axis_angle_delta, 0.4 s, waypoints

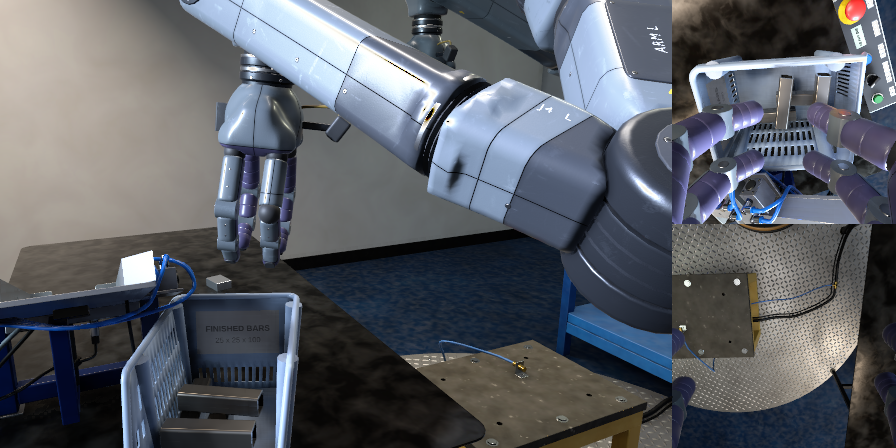R 563 89 1141, 0 0 -100, 0 100 0, 151, tips 22 -87 176, 22 87 176, -22 87 176, -22 -87 176. L 211 549 1042, 4 9 -99, -88 47 0, 33, tips 22 26 175, 22 -26 176, -22 -26 176, -22 26 176. Camera -373 718 1210, 88 -41 -23, -42 -91 0

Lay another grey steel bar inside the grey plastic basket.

right position: 0.0 0.0 0.0
left position: 0.6 -0.7 0.2; rotation: -0.96 0.05 -0.28 0.5; gripper: 3.2; thumb: 0.0 -0.1 0.0; index: 0.0 0.1 -0.1; middle: 0.0 0.1 -0.1; ring: 0.0 0.0 -0.1
